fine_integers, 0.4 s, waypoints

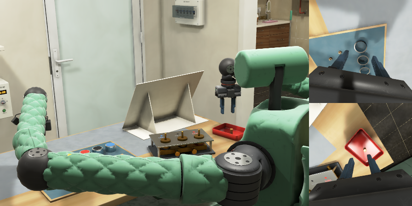R 450 -520 121, 0 0 -100, -71 -71 0, 40. L 908 212 100, -1 -1 -100, 73 -68 0, 69. Camera -335 1214 737, 55 -79 -29, -83 -56 -3
44994,-51988,12147,-29016,12034,-17,3979,90838,21199,10041,28770,12522,-128,6942

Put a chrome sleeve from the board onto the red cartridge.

44980,-52006,12143,-29015,12035,-12,3979,91290,21770,5132,28772,12526,-71,6942
